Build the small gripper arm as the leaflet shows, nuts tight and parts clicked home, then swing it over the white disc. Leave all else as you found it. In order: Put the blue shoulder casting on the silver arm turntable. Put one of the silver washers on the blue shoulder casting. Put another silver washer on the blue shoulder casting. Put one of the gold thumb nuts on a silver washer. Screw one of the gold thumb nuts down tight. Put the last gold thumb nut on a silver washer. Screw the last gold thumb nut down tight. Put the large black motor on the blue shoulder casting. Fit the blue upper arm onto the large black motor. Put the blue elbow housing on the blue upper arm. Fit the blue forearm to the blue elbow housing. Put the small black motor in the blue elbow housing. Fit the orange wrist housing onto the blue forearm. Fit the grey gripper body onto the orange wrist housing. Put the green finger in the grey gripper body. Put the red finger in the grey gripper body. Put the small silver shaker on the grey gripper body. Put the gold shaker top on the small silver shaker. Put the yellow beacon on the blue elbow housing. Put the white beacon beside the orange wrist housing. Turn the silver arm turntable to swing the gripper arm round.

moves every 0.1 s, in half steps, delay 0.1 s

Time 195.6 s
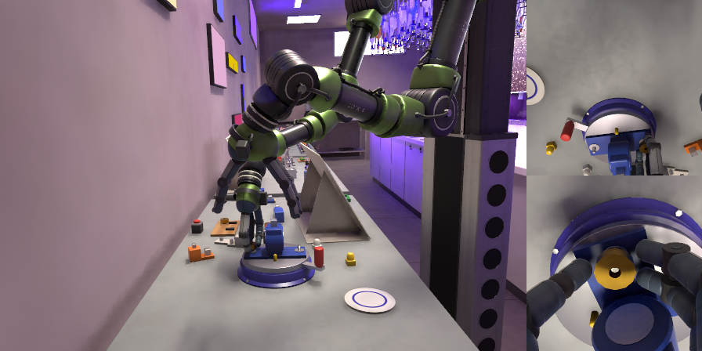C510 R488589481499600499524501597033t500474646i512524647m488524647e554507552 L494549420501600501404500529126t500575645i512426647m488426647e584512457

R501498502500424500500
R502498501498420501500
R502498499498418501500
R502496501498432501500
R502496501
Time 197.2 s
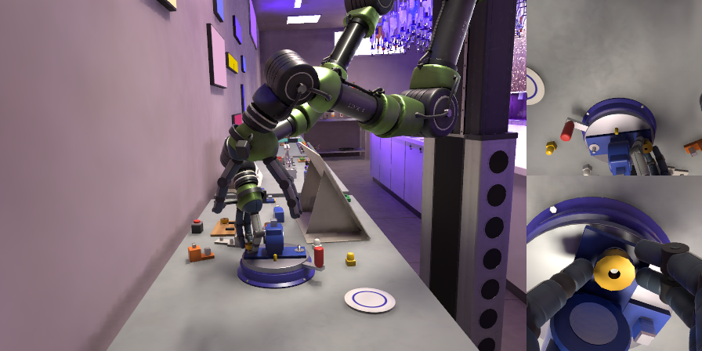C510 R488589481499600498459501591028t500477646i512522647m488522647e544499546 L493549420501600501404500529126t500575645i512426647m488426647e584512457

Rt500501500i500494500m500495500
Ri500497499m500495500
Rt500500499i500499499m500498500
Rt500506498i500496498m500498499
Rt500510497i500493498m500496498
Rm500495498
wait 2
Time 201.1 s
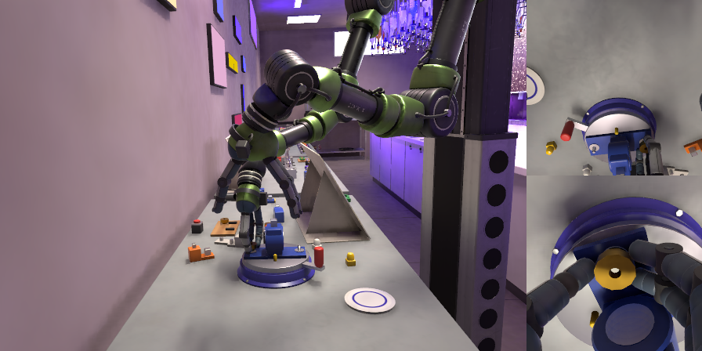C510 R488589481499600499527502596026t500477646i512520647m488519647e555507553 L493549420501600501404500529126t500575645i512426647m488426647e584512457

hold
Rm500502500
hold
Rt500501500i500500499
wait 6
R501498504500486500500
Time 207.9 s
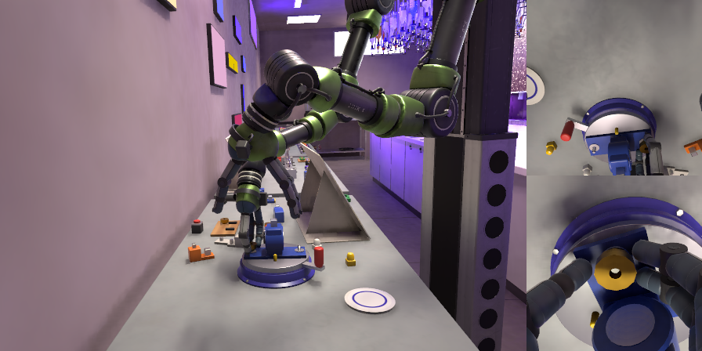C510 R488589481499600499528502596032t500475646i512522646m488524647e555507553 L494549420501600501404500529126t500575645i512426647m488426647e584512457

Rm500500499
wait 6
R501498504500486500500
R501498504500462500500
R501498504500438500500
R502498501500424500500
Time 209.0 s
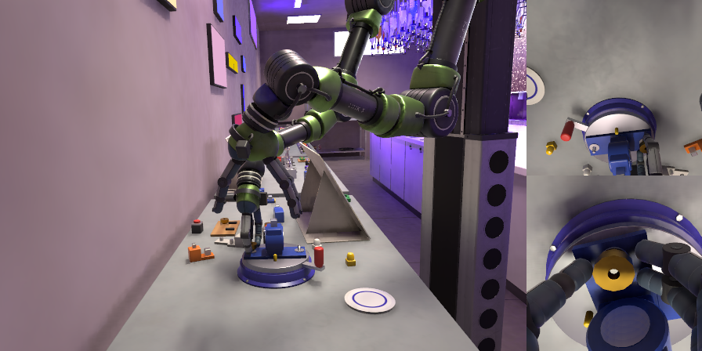C510 R488589481499600499511501599032t500475646i512524646m488524646e553506552 L494549420501600501404500529126t500575645i512426647m488426647e584512457

R502498501500420500500
R502498499500420500500
R502496501498432501500
R502496501498456501500
hold
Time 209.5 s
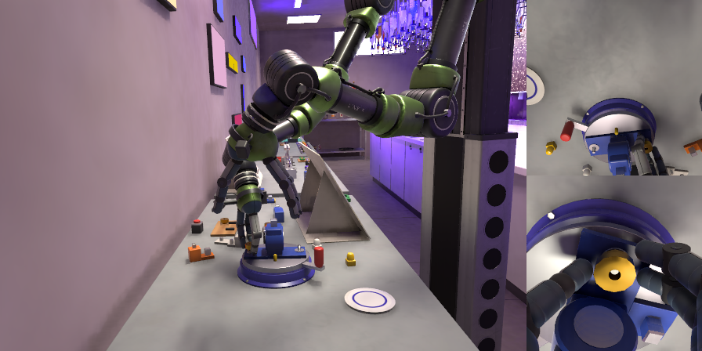C510 R488589481499600498462501592032t500475646i512524646m488524646e544499547 L493549420501600501404500529126t500575645i512426647m488426647e584512457

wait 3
R501498504
hold
hold
Rt500506499i500495500m500496500
hold
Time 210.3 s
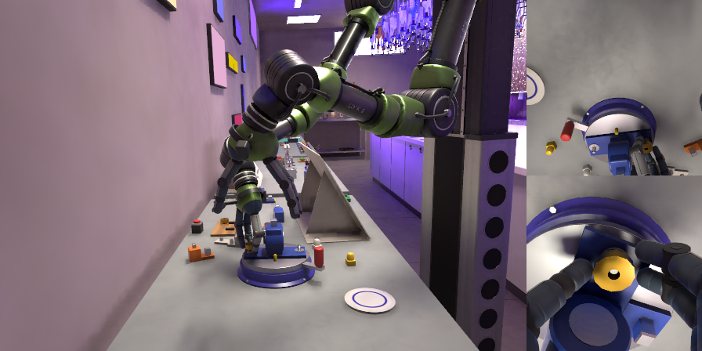C510 R488589481499600498459501591032t500475646i512524646m488524646e543499546 L493549420501600501404500529126t500575645i512426647m488426647e584512457

Rt500505500m500496500
Rt500499500i500495500m500496500
Rt500499500i500495500m500496500
Rm500496500
Rt500501500i500499500m500501500
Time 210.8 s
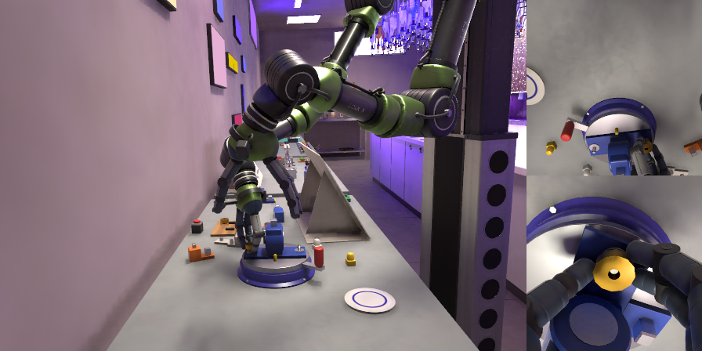C510 R488589481499600498459501591024t500477646i512517647m488519647e543499546 L493549420501600501404500529126t500575645i512426647m488426647e584512457

Rt500505499i500498499m500498499
Rt500508497i500496498m500496498
Rt500506498m500497499
Ri500497499
hold
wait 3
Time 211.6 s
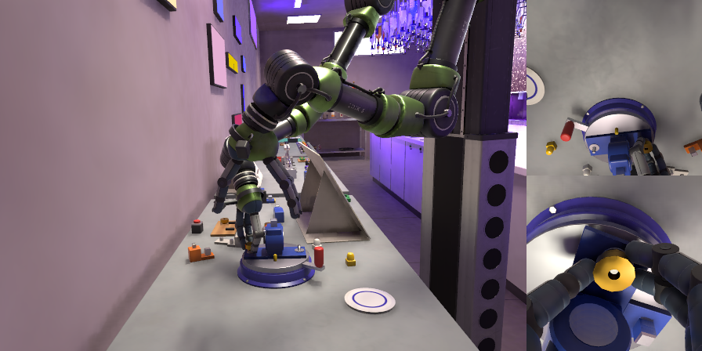C510 R488589481499600498459501591021t500479645i512516646m488518646e543499546 L493549420501600501404500529126t500575645i512426647m488426647e584512457

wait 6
Rt500505499
Rm500497499
Ri500496499
hold
Rt500506498
Rm500496499
R503498503500504500500
R503498503500526500500
R503498503500550500500
R503498503500570500500
R503498503499578498500
R503498503498582499500t500506498
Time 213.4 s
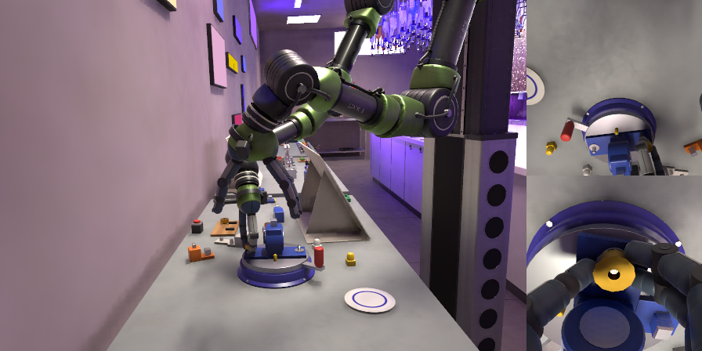C510 R488589481499600499486501599021t500479645i512516646m488518646e548502549 L493549420501600501404500529126t500575645i512426647m488426647e584512457

R503498503498578501500
R503498503498556501500
hold
R503498503500512500500
hold
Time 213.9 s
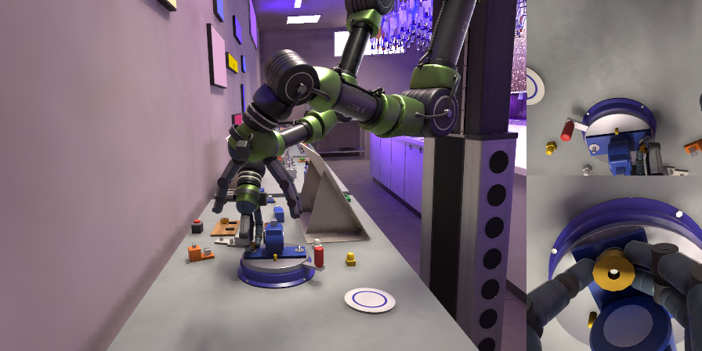C510 R488589481499600499527501596021t500479645i512516646m488518646e555507553 L493549420501600501404500529126t500575645i512426647m488426647e584512457

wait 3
Rt500503499i500498499m500498499
Rt500501500i500499500m500500501
Rt500499500i500502500m500502500
Rt500497500i500503500m500503500
Rt500497500i500504500m500504500
R501498502m500503500
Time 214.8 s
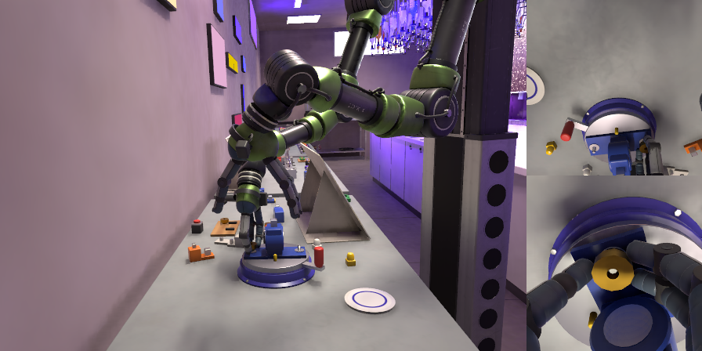C510 R488589481499600499527501596027t500476645i512519646m488520646e555507553 L494549420501600501404500529126t500575645i512426647m488426647e584512457

Ri500503500m500502500
Ri500504500m500502500
hold
hold
Rm500501500
Ri500501500
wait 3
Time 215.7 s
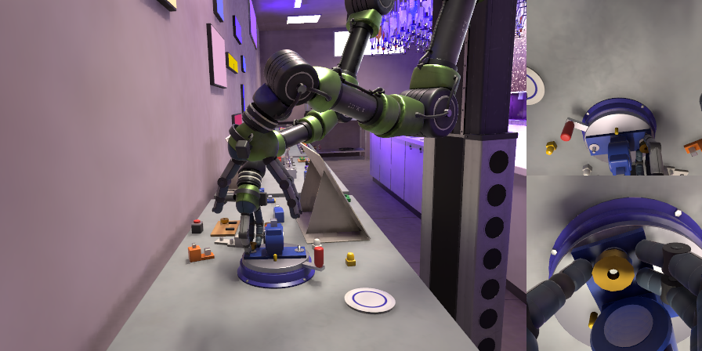C510 R488589481499600499527501596032t500475645i512524647m488524646e555507553 L493549420501600501404500529126t500575645i512426647m488426647e584512457

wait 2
R502498501500486500500
R502498501500462500500
R502498501500438500500
R502498501500440500500
R502498501498458501500
hold
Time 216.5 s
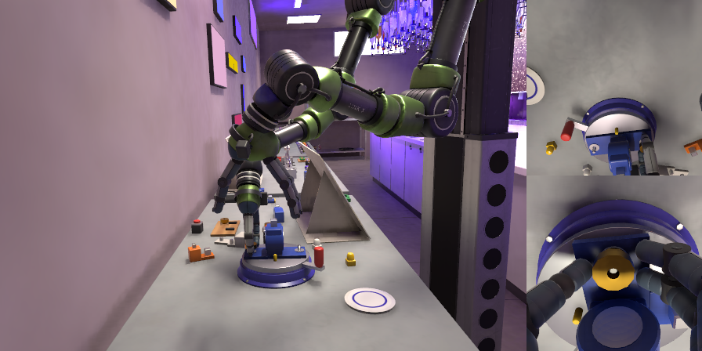C510 R488589481499600499502501600032t500475645i512524647m488524646e551505551 L494549420501600501404500529126t500575645i512426647m488426647e584512457

hold
hold
hold
R501498502
hold
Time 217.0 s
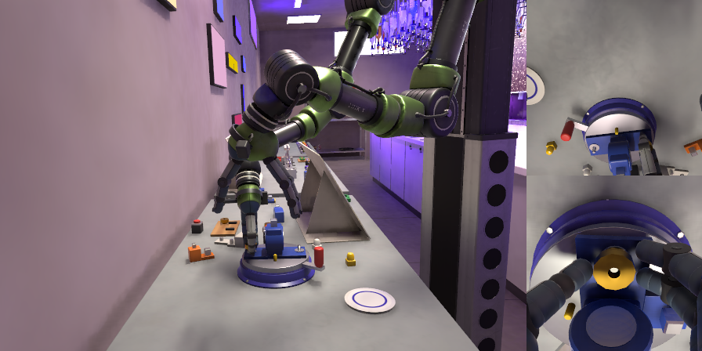C510 R488589481499600498493501600032t500475645i512524647m488524646e550504550 L494549420501600501404500529126t500575645i512426647m488426647e584512457

hold
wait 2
Rt500505500i500495500m500496500
hold
Rt500505500i500495500m500496500
Rt500499500i500495500m500496500
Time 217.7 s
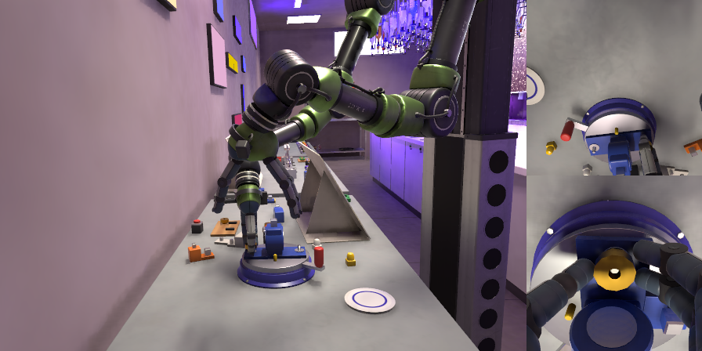C510 R488589481499600498493501600026t500478646i512520647m488521646e550504550 L494549420501600501404500529126t500575645i512426647m488426647e584512457

Ri500495500m500496500
Ri500499500m500496500
Rt500503499i500499499m500500499
Rt500507498i500497498m500498499
Ri500496499m500497499
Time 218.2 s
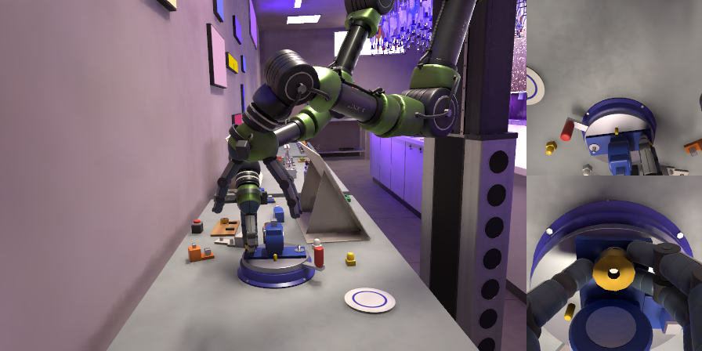C510 R488589481499600498493501600024t500477645i512518646m488518646e550504550 L493549420501600501404500529126t500575645i512426647m488426647e584512457

Ri500497499m500498499
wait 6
Ri500496499m500497500
hold
hold
Rm500497499
hold
hold
hold
R501498504500514500500
R501498504500538500500
R501498504500562500500
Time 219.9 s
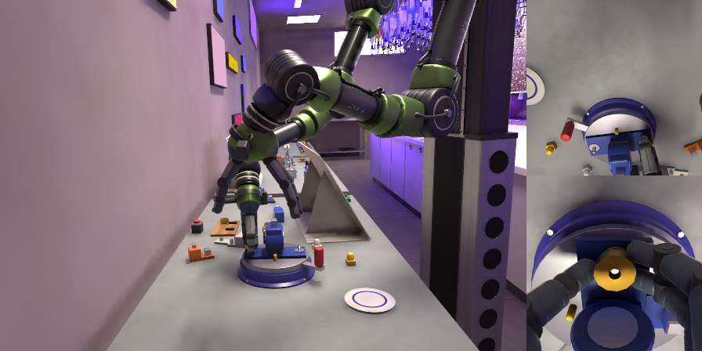C510 R488589481499600499500501600023t500478645i512517646m488518646e551505551 L493549420501600501404500529126t500575645i512426647m488426647e584512457

R503498503500562500500
R503498503500542500500t500506498
Rt500507498i500496499m500496499
hold
hold
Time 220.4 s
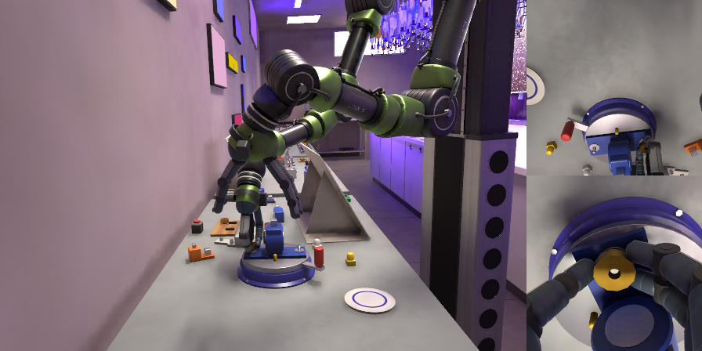C510 R488589481500600499527501596022t500478645i512517646m488518646e555507552 L494549420501600501404500529126t500575645i512426647m488426647e584512457

hold
Rt500505499i500497499m500497499
Rt500502500i500499500m500499500
Rt500499500i500501500m500501500
Rt500498500i500502500m500502500
Rt500497500i500504500m500504500
hold
R501498502
Rt500501500i500503500m500502500
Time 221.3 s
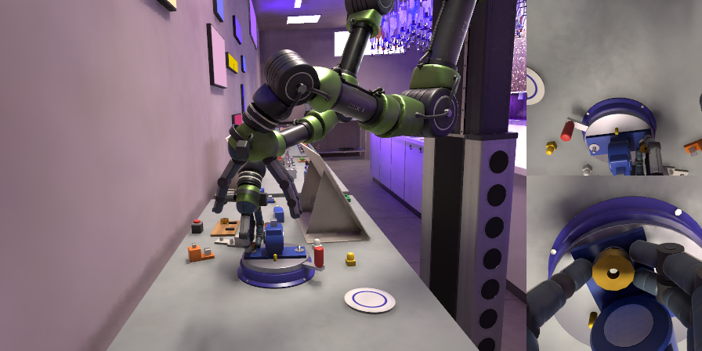C510 R488589481499600499528501596029t500475646i512520646m488521646e555507552 L494549420501600501404500529126t500575645i512426647m488426647e584512457

Rt500501500i500503500m500502500
Rt500501500
Rt500499500
Rt500499500
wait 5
R502498501500486500500
R502498501500462500500
R502498501500438500500
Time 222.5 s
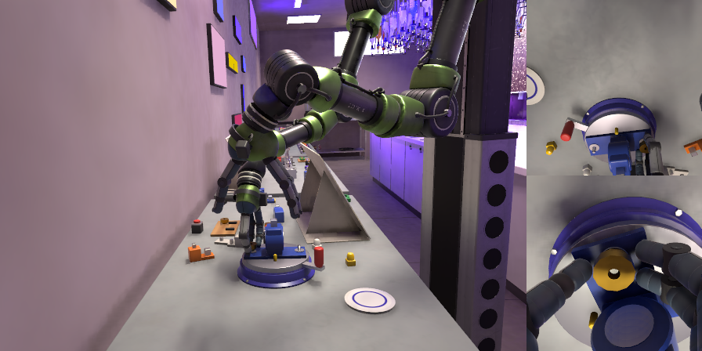C510 R488589481499600499526501597032t500475646i512524647m488524646e555507552 L494549420501600501404500529126t500575645i512426647m488426647e584512457

R501498502500426500500
R501498502500420500500
R501498502498418501500
R502496501498432501500
R502496501498456501500
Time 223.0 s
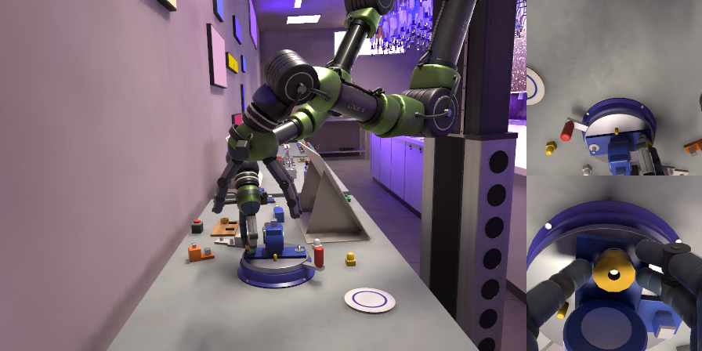C510 R488589481499600499472500596032t500475646i512524647m488524646e545500547 L493549420501600501404500529126t500575645i512426647m488426647e584512457

hold
hold
hold
R504498505
hold
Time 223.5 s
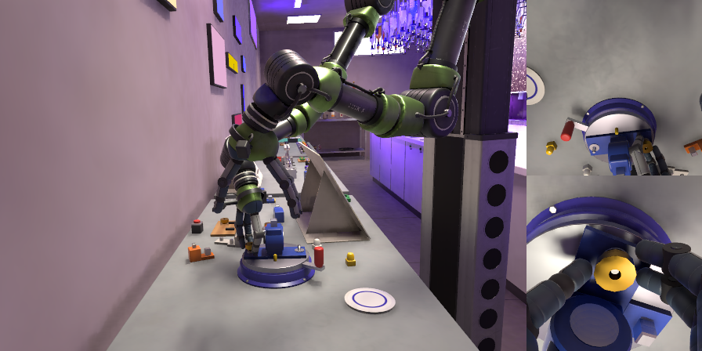C510 R488589481499600499459501591032t500475646i512524647m488524646e543498546 L494549420501600501404500529126t500575645i512426647m488426647e584512457

hold
hold
Rt500504500i500496500m500496500
Rt500505500i500495500m500495500
Rt500505500
Rt500501500i500495500m500495500
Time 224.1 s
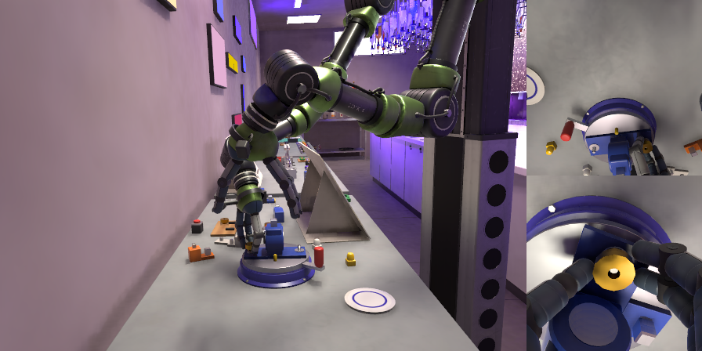C510 R488589481499600499459501591026t500478646i512520647m488520646e543499546 L493549420501600501404500529126t500575645i512426647m488426647e584512457

Rt500499500i500495500m500495500
Ri500495500m500499500
Rt500504499i500499499m500499499
Rt500508498i500497499m500497499
Rm500496499
Rt500506498m500497499
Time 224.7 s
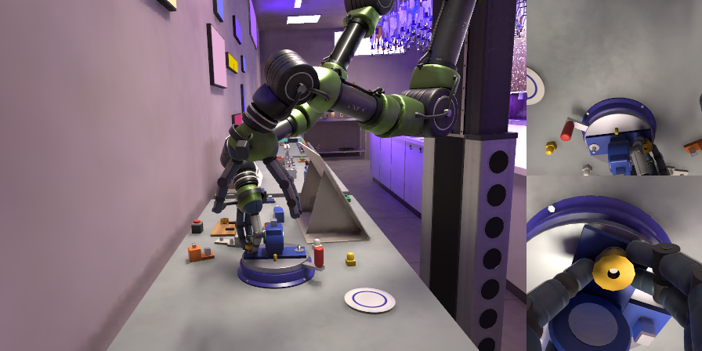C510 R488589481499600499459501591022t500479646i512517647m488518647e543499546 L493549420501600501404500529126t500575645i512426647m488426647e584512457

Ri500497499
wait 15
R501498504500514500500
R501498504500538500500
R502498501500562500500
R502498501499576498500
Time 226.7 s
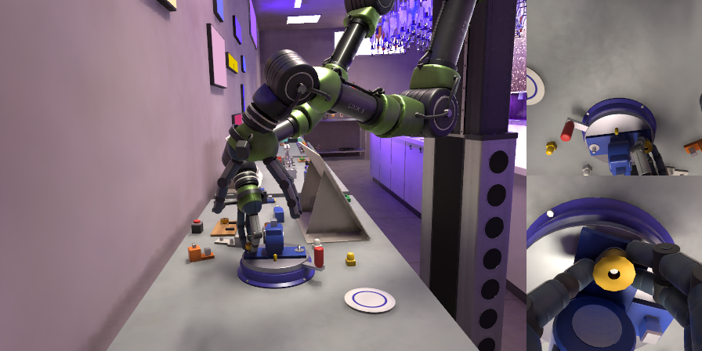C510 R488589481499600499470500595022t500479645i512517646m488518646e545500547 L493549420501600501404500529126t500575645i512426647m488426647e584512457

R502498501499580498500
R503498503498582501500
R502498501498568501500t500506498m500496499
R502498501498544501500t500507498i500497499
Rm500495499
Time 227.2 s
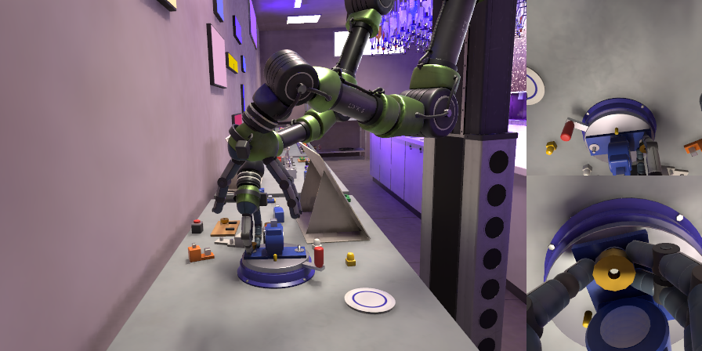C510 R488589481500600499525501597022t500479645i512517646m488518646e554507552 L494549420501600501404500529126t500575645i512426647m488426647e584512457

Rt500505499i500498499m500497499
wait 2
Rt500503499m500497499
Rt500501500i500499500m500499500
Rt500499500i500501500m500501500
Rt500498500i500502500m500502500
Rt500497500i500504500m500504500
Rt500497500
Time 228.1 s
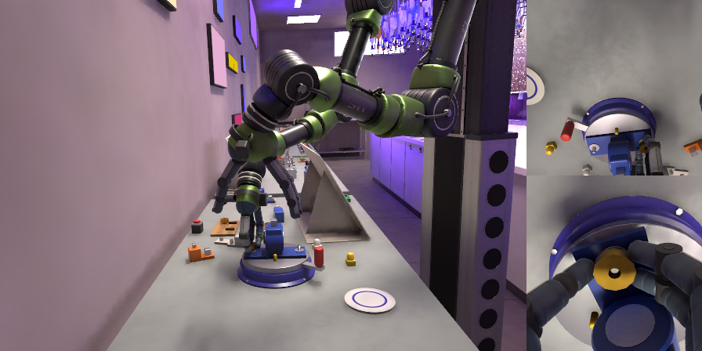C510 R488589481500600499528501596026t500477646i512520646m488520647e555507552 L494549420501600501404500529126t500575645i512426647m488426647e584512457

Ri500504500m500504500
Rt500499500
Ri500502500
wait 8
R501498502500486500500
R501498504500462500500
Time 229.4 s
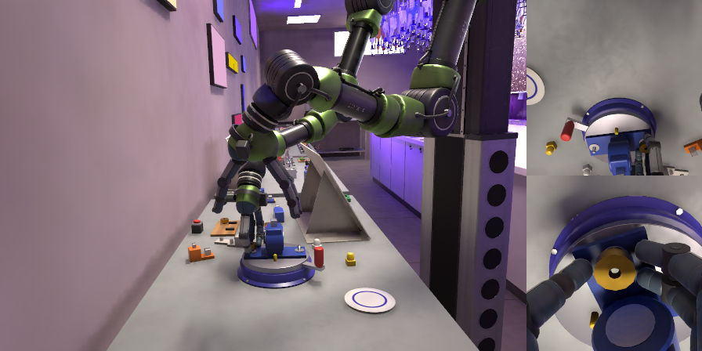C510 R488589481500600499526501596032t500475646i512524646m488524647e555507552 L494549420501600501404500529126t500575645i512426647m488426647e584512457

R501498504500438500500
R501498502500438500500
hold
hold
R501498502500494500500
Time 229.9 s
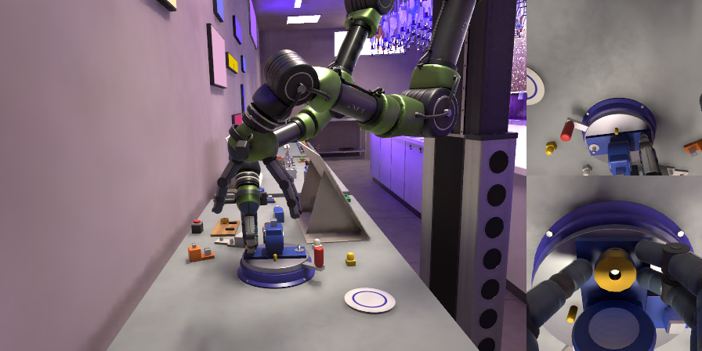C510 R488589481500600500494500600032t500475646i512524646m488524647e550504550 L493549420501600501404500529126t500575645i512426647m488426647e584512457

R503498503
hold
hold
hold
Rt500505500i500496500m500496500
Ri500495500m500495500
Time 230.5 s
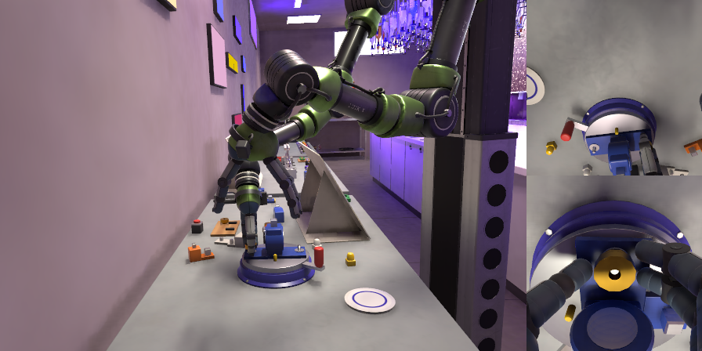C510 R488589481500600500493500600032t500475646i512524646m488524647e549503550 L494549420501600501404500529126t500575645i512426647m488426647e584512457

Rt500505500m500495500
Rt500500499i500495500m500495500
Ri500495500m500495500
Ri500500499m500495500
Rt500504499i500498499m500498499
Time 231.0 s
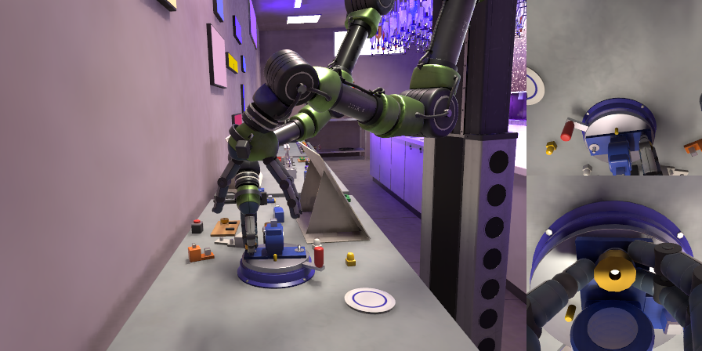C510 R488589481500600500493500600024t500477645i512518647m488517647e549503550 L493549420501600501404500529126t500575645i512426647m488426647e584512457

Rt500508498i500496498m500497498
Rt500506499i500497499
Rm500498499
Rt500505499
hold
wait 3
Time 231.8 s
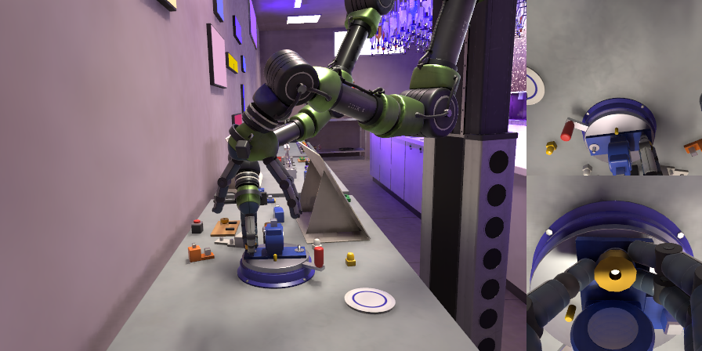C510 R488589481500600500493500600023t500479645i512519646m488518646e549503550 L493549420501600501404500529126t500575645i512426647m488426647e584512457

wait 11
R501498504498514501500
R501498504500538500500
R501498504500562500500
R501498504500562500500
R503498503498542501500
Rm500497499
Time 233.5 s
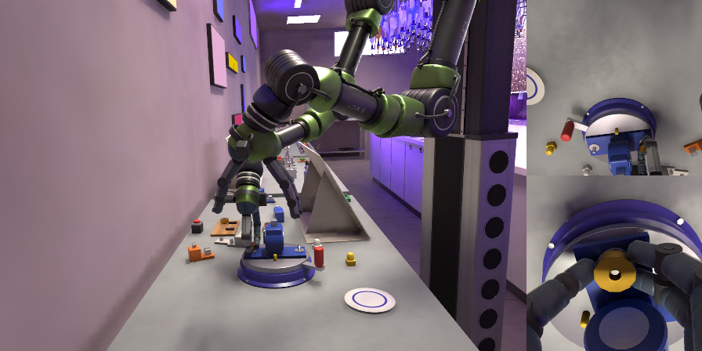C510 R488589481500600500523500597023t500479645i512518646m488518646e554507552 L494549420501600501404500529126t500575645i512426647m488426647e584512457

hold
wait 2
Rt500504499i500498500m500498500
Rt500501500i500499500m500499500
Rt500499500i500501500m500501500
Rt500498500i500502500m500502500
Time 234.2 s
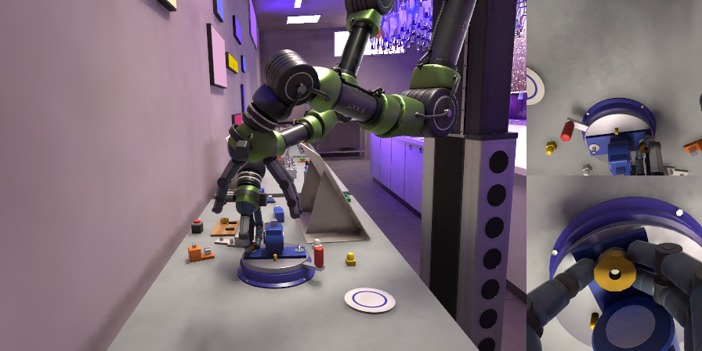C510 R488589481500600499528501596024t500478646i512519646m488518647e555507552 L493549420501600501404500529126t500575645i512426647m488426647e584512457

Rt500497500i500504500m500504500
hold
hold
Ri500502500m500502500
Rm500502500
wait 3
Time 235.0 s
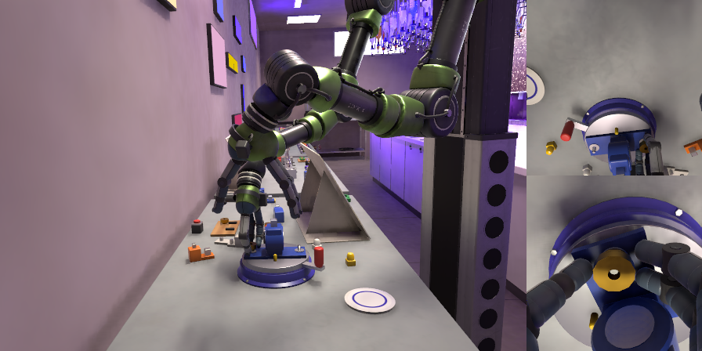C510 R488589481500600499528501596032t500475646i512524647m488524647e555507552 L493549420501600501404500529126t500575645i512426647m488426647e584512457

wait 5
R501498502500486500500
R501498502500462500500
R501498502500438500500
R502498501500424500500
R502498501500420500500
R502498501498420501500
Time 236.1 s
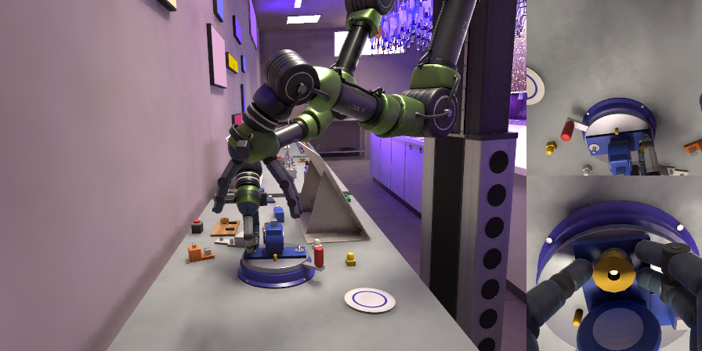C510 R488589481499600500495500600032t500475646i512524647m488524647e549503549 L493549420501600501404500529126t500575645i512426647m488426647e584512457

R502496501498432501500
hold
R501496504500480500500
hold
hold
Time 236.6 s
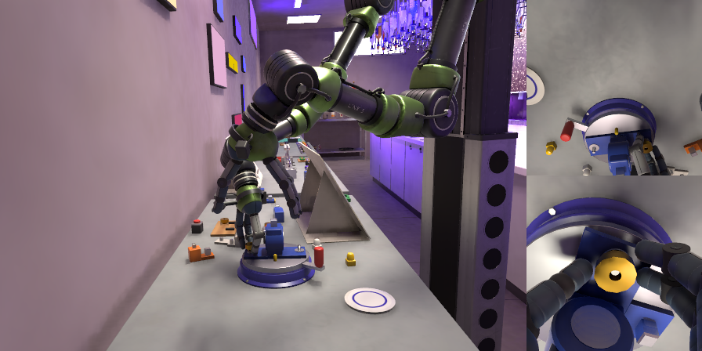C510 R488589481499600499460501592032t500475646i512524647m488524647e543498546 L493549420501600501404500529126t500575645i512426647m488426647e584512457

R503498503
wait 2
Rt500505500i500495500m500495500
hold
Rt500505500i500495500m500495500
Rt500500499i500495500m500495500
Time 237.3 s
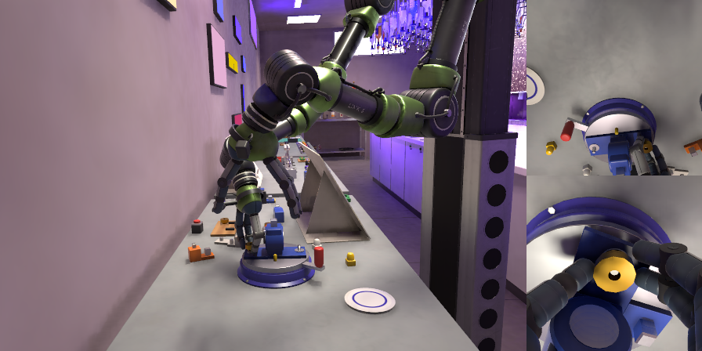C510 R488589481499600499460500592025t500478646i512520647m488520647e543498546 L493549420501600501404500529126t500575645i512426647m488426647e584512457

Rt500499500i500495500m500495500
Rt500502500i500499500m500499500
Rt500507499i500498499m500497499
Rt500510497i500496498m500496498
hold
Rt500509497m500495498
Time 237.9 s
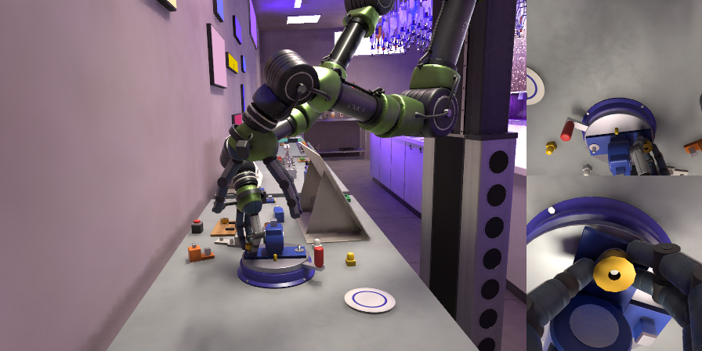C510 R488589481499600499460500592022t500478646i512517647m488518647e543498546 L493549420501600501404500529126t500575645i512426647m488426647e584512457

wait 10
R502498501
hold
hold
hold
hold
hold
R501496504500514500500
R501498504500538500500
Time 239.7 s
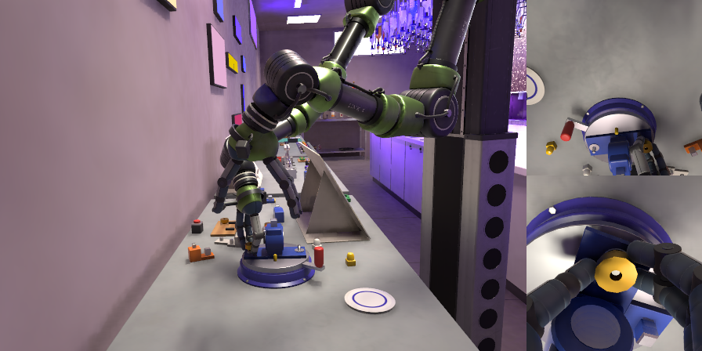C510 R488589481499600499460500592022t500479645i512518646m488518647e543498546 L493549420501600501404500529126t500575645i512426647m488426647e584512457

R501498504500562500500
R501498504499574498500
R503498503498580499500
R503498503498582501500
R503498503498568501500
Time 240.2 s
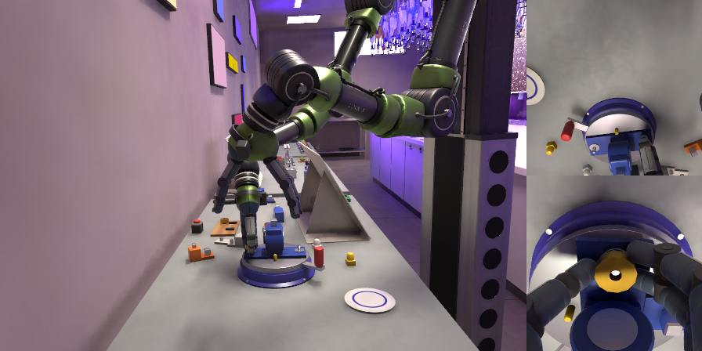C510 R488589481500600500503500600022t500479645i512518646m488518647e552505551 L494549420501600501404500529126t500575645i512426647m488426647e584512457

R502498501498544501500
hold
hold
hold
hold
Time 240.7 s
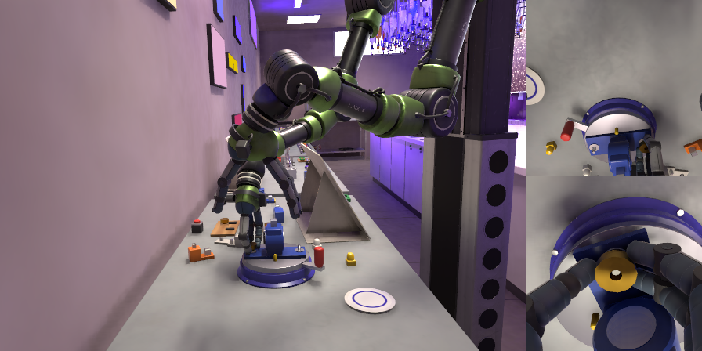C510 R488589481500600499528501596022t500479645i512518646m488518647e554507552 L493549420501600501404500529126t500575645i512426647m488426647e584512457

Rt500506498i500496499m500495498
Rt500502500i500499500m500498500
Rt500499500i500501500m500501500
Rt500498500i500502500m500502500
R503498503t500497500i500503500m500503500
Rt500496500i500503500m500503500
Rt500497500m500503500
Rt500499500i500503500
Rm500502500
hold
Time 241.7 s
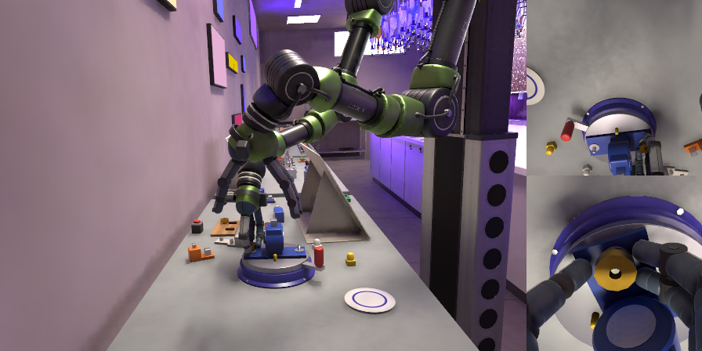C510 R488589481500600499528501596031t500475646i512523647m488523647e555507552 L494549420501600501404500529126t500575645i512426647m488426647e584512457

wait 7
R502498501500490500500
R502496501500480500500
R501496502501466502500
R501494504501458502500
R501494502501454502500
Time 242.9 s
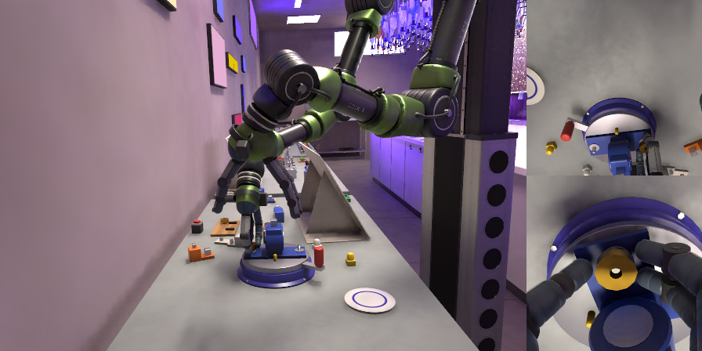C510 R488589481499600499516501599032t500475646i512524647m488524647e553506551 L494549420501600501404500529126t500575645i512426647m488426647e584512457

R502494501500452500500
R502494501500450500500
R503496503500450500500
R502494501500450500500
R502496501500450500500
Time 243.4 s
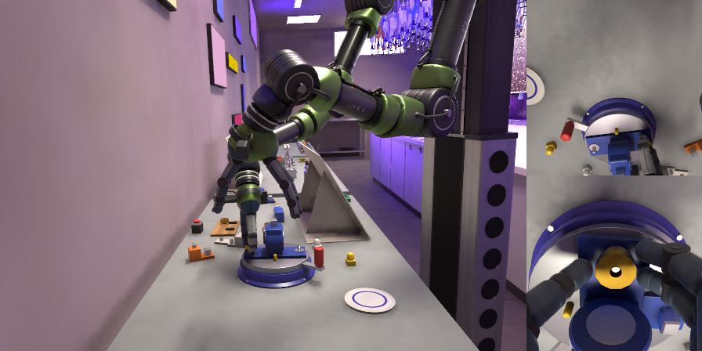C510 R488588481499600500485500599032t500475646i512524647m488524647e549503549 L493549420501600501404500529126t500575645i512426647m488426647e584512457

R502494501500452500500
R502496501500456500500
R502496501500464500500
R502496501500472500500
R503496503500482500500
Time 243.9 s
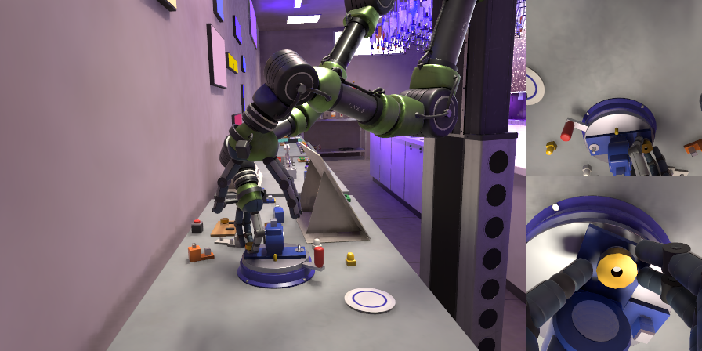C510 R488588480499600499454500589032t500475646i512524647m488524647e542498545 L493549420501600501404500529126t500575645i512426647m488426647e584512457

R503496503
hold
hold
hold
Rt500505500i500495500m500494500
hold
